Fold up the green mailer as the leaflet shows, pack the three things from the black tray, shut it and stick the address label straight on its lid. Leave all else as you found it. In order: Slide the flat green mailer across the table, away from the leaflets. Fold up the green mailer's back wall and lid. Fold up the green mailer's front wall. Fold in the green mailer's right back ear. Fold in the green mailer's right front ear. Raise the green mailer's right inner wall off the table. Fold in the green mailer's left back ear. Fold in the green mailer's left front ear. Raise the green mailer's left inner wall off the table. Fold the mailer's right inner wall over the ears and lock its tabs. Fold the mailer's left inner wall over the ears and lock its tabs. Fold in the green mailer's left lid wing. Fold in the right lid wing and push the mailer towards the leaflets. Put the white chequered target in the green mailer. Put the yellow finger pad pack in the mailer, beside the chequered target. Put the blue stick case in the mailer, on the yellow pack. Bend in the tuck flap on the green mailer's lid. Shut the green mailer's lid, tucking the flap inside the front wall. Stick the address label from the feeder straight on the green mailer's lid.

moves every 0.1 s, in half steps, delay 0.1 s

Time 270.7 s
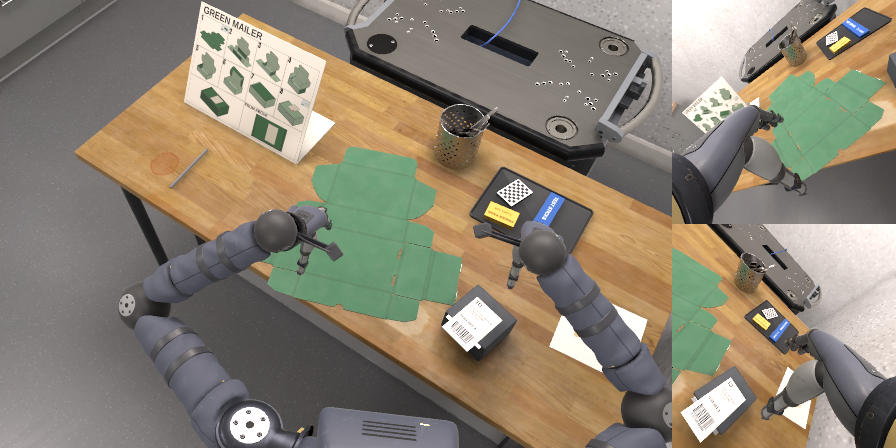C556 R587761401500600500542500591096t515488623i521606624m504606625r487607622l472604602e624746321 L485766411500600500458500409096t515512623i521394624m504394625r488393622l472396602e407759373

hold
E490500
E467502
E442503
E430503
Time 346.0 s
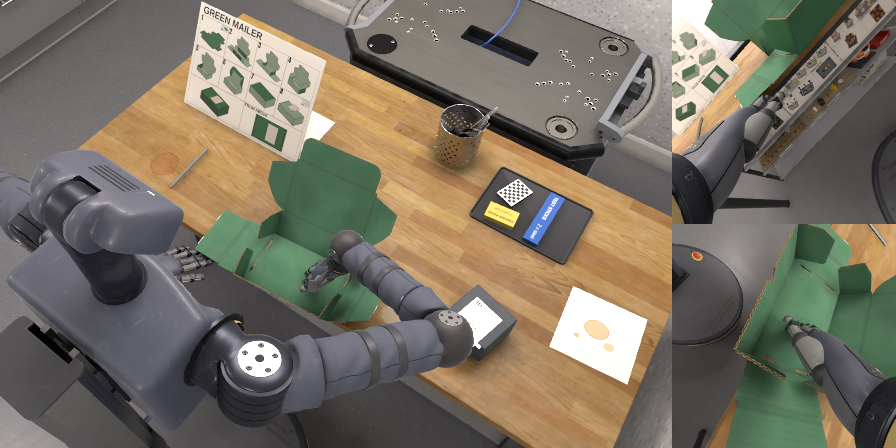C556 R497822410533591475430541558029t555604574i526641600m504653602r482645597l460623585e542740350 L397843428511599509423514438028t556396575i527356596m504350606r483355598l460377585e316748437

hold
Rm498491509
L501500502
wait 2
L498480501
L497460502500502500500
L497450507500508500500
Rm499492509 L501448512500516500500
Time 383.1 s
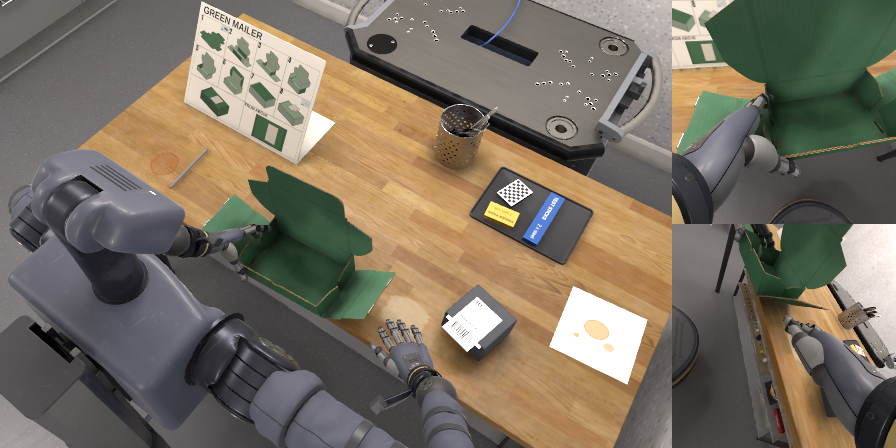C556 R529815361498600509474491596029t556604574i526641600m504653602r483645597l460623585e535715277 L445818430548582470459490409096t513490627i529356595m508354606r487369605l469375583e333769438

R464550509504508499500
R464532509503508500500e508528514
R473512507e509510513
R484496509e509496513 Le500500500
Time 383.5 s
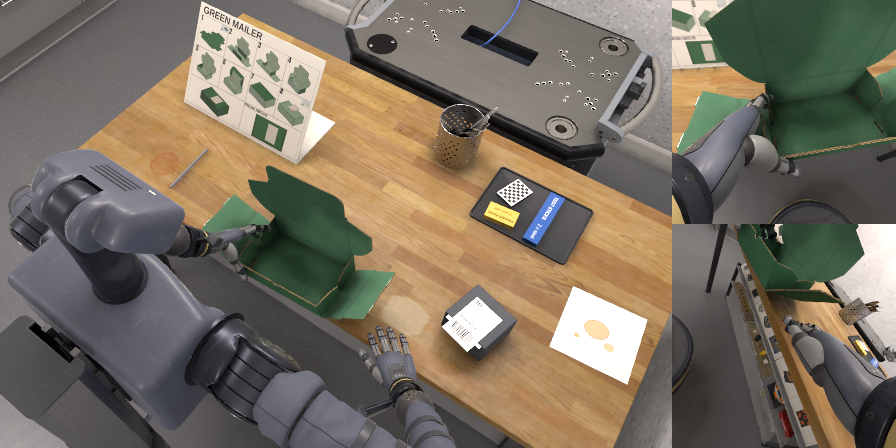C556 R522826362499599513480487597029t556604574i526641600m504653602r483645597l460623585e537724280 L445818430548582470459490409096t513490627i529356595m508354606r487369605l469375583e333768437

R487492507e507494507
R486490508e506496505
R485492506
R486492505
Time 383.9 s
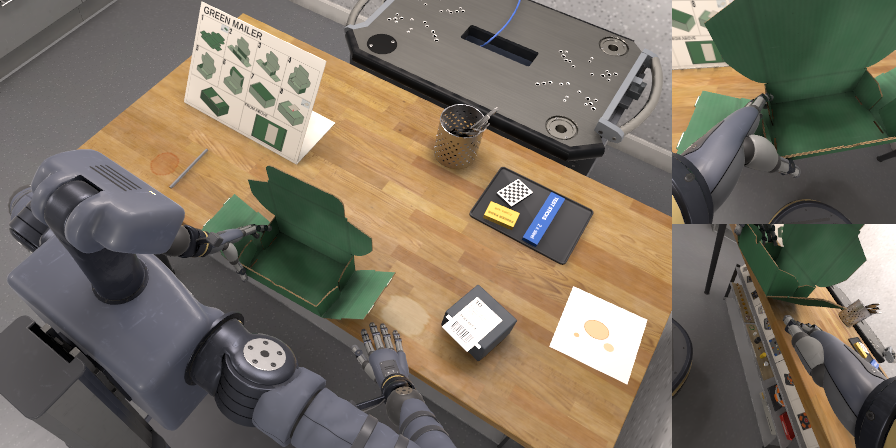C556 R519825364499599513481487597029t556604574i526641600m504653602r483645597l460623585e538723281 L445819430548582470459490409096t513490627i529356595m508354606r487369605l469375583e333769437

R485492506
R487492507
hold
hold
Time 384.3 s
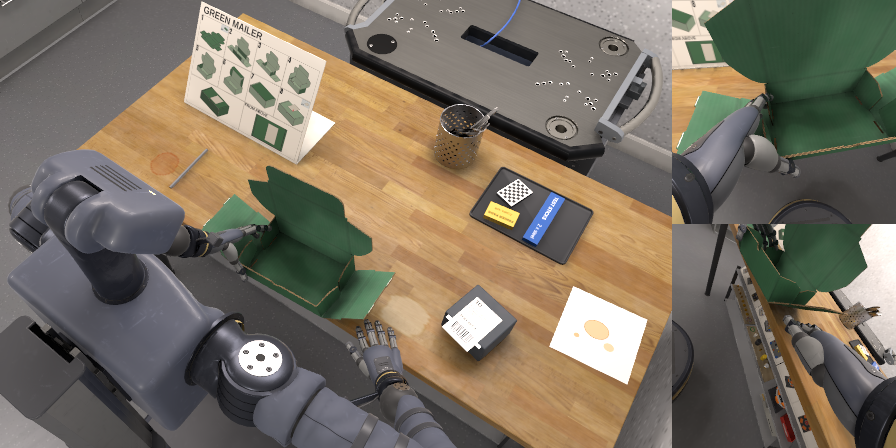C556 R516823365499599513481487597029t556604574i526641600m504653602r483645597l460623585e538722282 L445819430548582470459490409096t513490627i529356595m508354606r487369605l469375583e333769437

hold
L503500500496500505500
L506496501496500508500
L508496501497500510500
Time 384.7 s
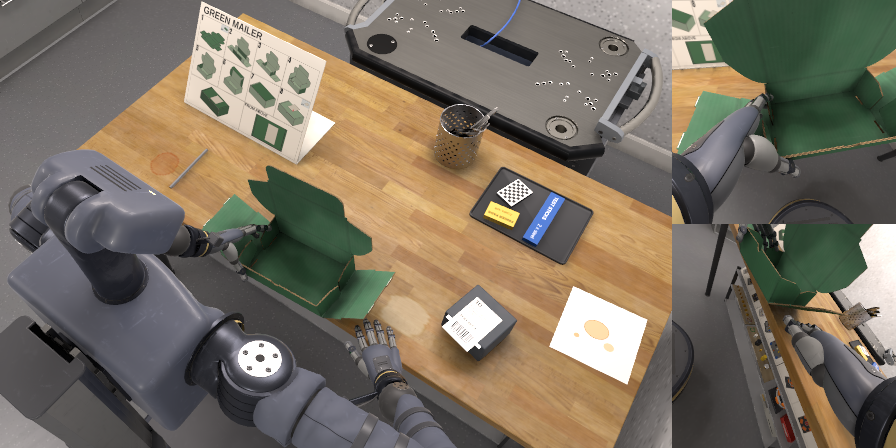C556 R515823366499599513481487597029t556604574i526641600m504653602r483645597l460623585e538722282 L445818430547583470460490409096t513490627i529356595m508354606r487369605l469375583e333769438

L506496501497500510500
L503496500
R498500501 L501500502497502502500
L500500500
